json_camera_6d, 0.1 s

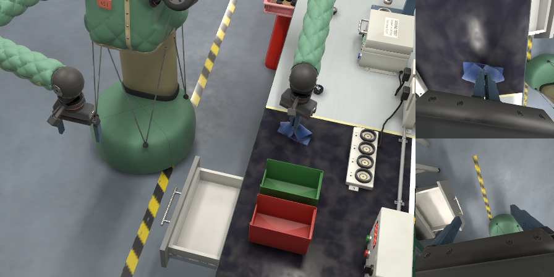R -385 -15 1667, -2 66 75, -96 -21 17, 110. L 291 -48 1859, -2 66 75, -80 -46 39, 5. Camera 2172, 1 -66 -75
{"right": {"position": [-0.385, -0.015, 1.667], "rotation": [-0.269, 0.719, -0.640, -0.963, -0.212, 0.166], "gripper": 0.110}, "left": {"position": [0.291, -0.048, 1.859], "rotation": [-0.606, 0.588, -0.536, -0.795, -0.463, 0.392], "gripper": 0.005}}

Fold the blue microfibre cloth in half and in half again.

{"right": {"position": [-0.385, -0.015, 1.667], "rotation": [-0.270, 0.719, -0.641, -0.963, -0.212, 0.167], "gripper": 0.110}, "left": {"position": [0.294, -0.060, 1.855], "rotation": [-0.606, 0.592, -0.531, -0.795, -0.460, 0.395], "gripper": 0.006}}
